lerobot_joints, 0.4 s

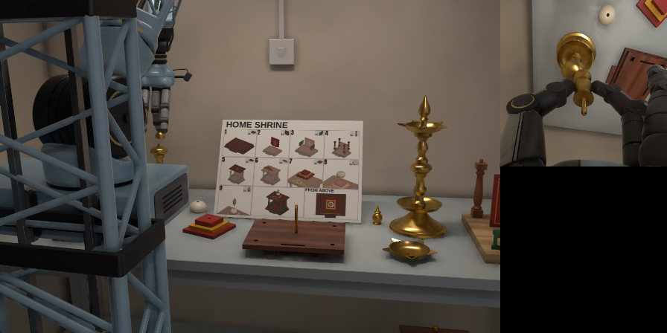R joints 10 43 40 88 -28 61 -158, 759 209 263, -3 1 -100, -97 -25 2, 23, tips 0 -25 175, 30 99 175, 0 21 177, -30 99 175. Torso joints 554. Camera -702 -481 521, 93 26 -25, 26 -96 -2
{"j1.pos": 9.6, "j2.pos": 42.9, "j3.pos": 39.7, "j4.pos": 88.2, "j5.pos": -28.5, "j6.pos": 60.9, "j7.pos": -157.6, "grip.pos": 15, "thumb_x.pos": 0.0, "thumb_y.pos": -25.2, "thumb_z.pos": 175.2, "index_x.pos": 30.3, "index_y.pos": 99.2, "index_z.pos": 175.0, "middle_x.pos": 0.0, "middle_y.pos": 20.9, "middle_z.pos": 177.4, "ring_x.pos": -30.3, "ring_y.pos": 99.2, "ring_z.pos": 175.0, "t1.pos": 554.4}

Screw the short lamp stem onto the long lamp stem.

{"j1.pos": 8.7, "j2.pos": 46.5, "j3.pos": 41.3, "j4.pos": 84.4, "j5.pos": -31.7, "j6.pos": 62.9, "j7.pos": -167.4, "grip.pos": 5, "thumb_x.pos": 0.0, "thumb_y.pos": -11.5, "thumb_z.pos": 170.0, "index_x.pos": 30.3, "index_y.pos": 99.1, "index_z.pos": 175.1, "middle_x.pos": 0.0, "middle_y.pos": -1.6, "middle_z.pos": 168.4, "ring_x.pos": -30.3, "ring_y.pos": 99.0, "ring_z.pos": 175.1, "t1.pos": 554.5}
